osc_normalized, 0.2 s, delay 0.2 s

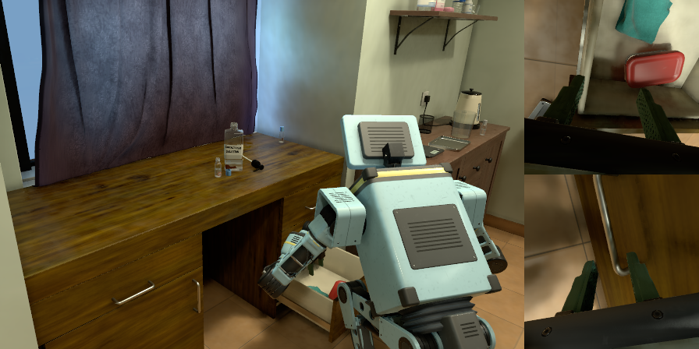R 357 -115 207, 41 57 -71, 63 39 67, 36. L 416 187 368, 8 -20 -98, 52 -83 21, 62. Base. Camera -1010 862 1399, 90 -26 -36, -26 -96 4

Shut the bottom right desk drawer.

[0.025, 0.048, -0.051, 0.000, 0.000, 0.000, 0.35, 0.000, 0.000, 0.000, 0.000, 0.000, 0.000, -0.18, 0.000, 0.000, 0.000]
